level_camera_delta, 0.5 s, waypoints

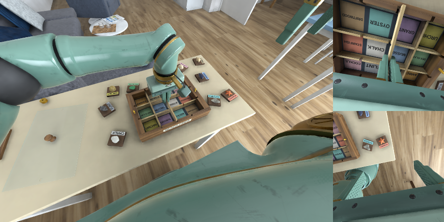R 338 142 311, 0 100 0, 92 0 40, 110. L -3 358 262, 0 100 3, -92 1 -40, 4. Base. Camera 1227, 0 86 50, 100 0 0

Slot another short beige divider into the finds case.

R500500500 L504512503498500500496 B500500500
